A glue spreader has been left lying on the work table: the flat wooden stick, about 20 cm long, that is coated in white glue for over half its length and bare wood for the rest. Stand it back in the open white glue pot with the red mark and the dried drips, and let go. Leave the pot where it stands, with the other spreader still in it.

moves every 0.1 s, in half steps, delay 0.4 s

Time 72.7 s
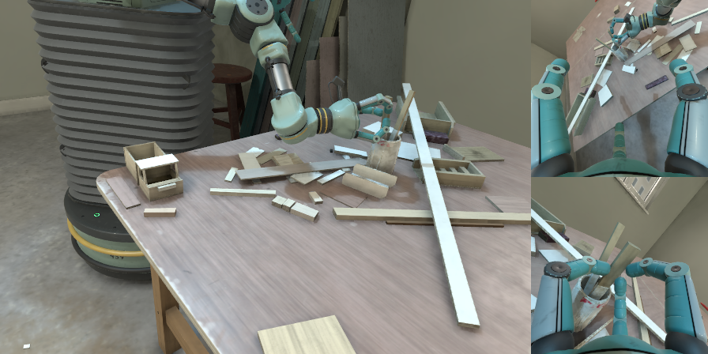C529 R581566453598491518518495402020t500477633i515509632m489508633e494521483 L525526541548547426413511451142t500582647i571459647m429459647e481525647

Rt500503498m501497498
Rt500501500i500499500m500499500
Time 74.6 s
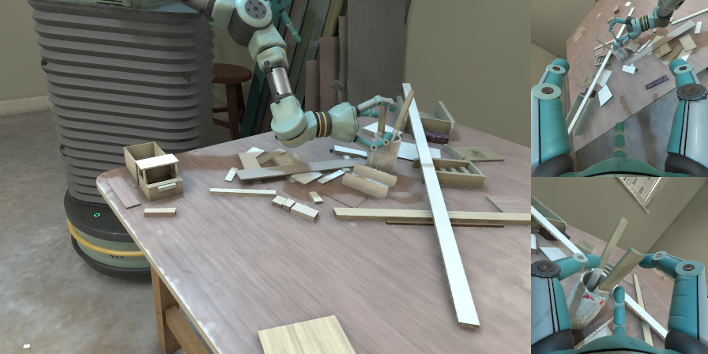C529 R581567453598491518518495402059t500463639i532519639m467519640e493522482 L525526541548547426413511451142t500582647i571459647m429459647e481525647

R446476489498500505500
R426460486498500513500e518440524
R412436485497500523500e523410533
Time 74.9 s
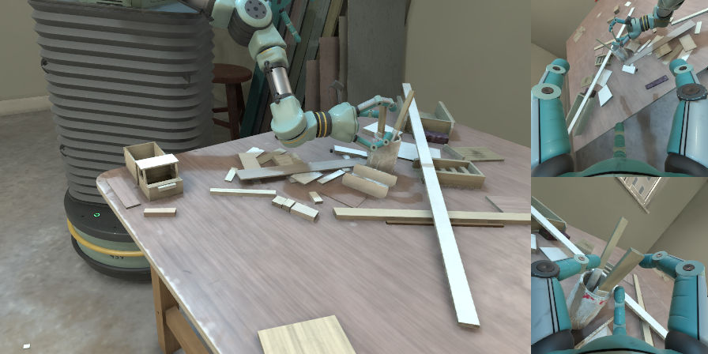C529 R580567453598491518518495402060t500462640i532519639m467519640e493522483 L525526541548547426413511451142t500582647i571459647m429459647e481525647

R409414484495500532500e522384540
R417396487495498540500e517374543
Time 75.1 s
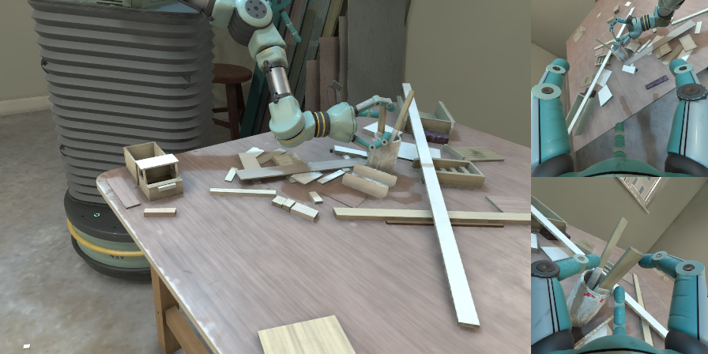C529 R578566452598491518518495402060t500462640i532519639m467519640e494520484 L525526541548547426413511452142t500582647i571459647m429459647e481525647

R426390486494500542500e509378545
R443402488494500538500
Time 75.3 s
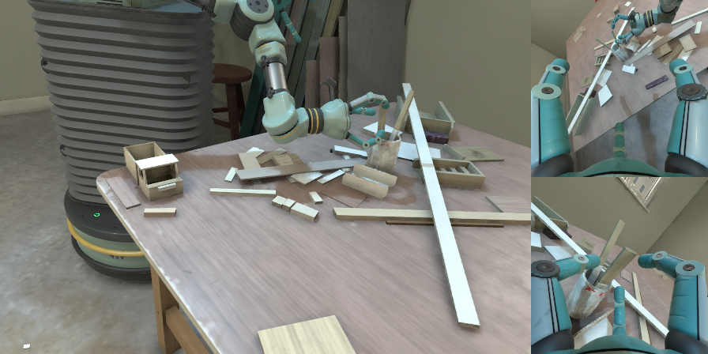C529 R572564451598495518518495402060t500462640i532519639m467519640e496514486 L525526541548547426413511452142t500582647i571459647m429459647e481525647

R459422493494500531500
R476450495496500521500
